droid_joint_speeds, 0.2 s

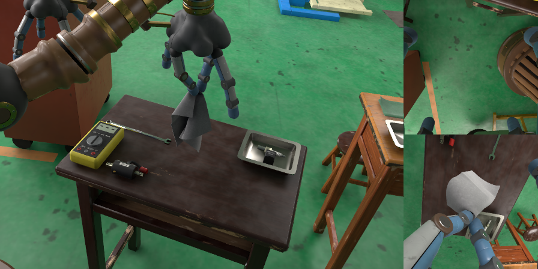R joints -7 25 9 97 -4 -114 -3, 713 -239 1003, 11 0 -99, 99 0 11, 0, tips 0 -9 181, 115 0 177, 0 8 183, -115 0 177. L joints -8 9 6 106 -1 -115 92, 587 216 921, 0 0 -100, 0 -100 0, 195, tips 0 110 179, 110 0 179, 0 -110 179, -110 0 179. Torso joints 522. Camera 212 -771 1460, 55 55 -63, 76 -65 10

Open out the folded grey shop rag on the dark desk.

[0.17, -0.03, -0.09, 0.01, 0.03, -0.01, -0.59, 1.00, 0.000, 0.000, 0.000, 0.000, 0.000, 0.000, 0.000, 0.000, 0.000, 0.000, 0.000, 0.000, 0.00, 0.00, 0.00, 0.00, 0.00, 0.00, 0.00, 0.00, 0.000, 0.000, 0.000, 0.000, 0.000, 0.000, 0.000, 0.000, 0.000, 0.000, 0.000, 0.000, 0.000]
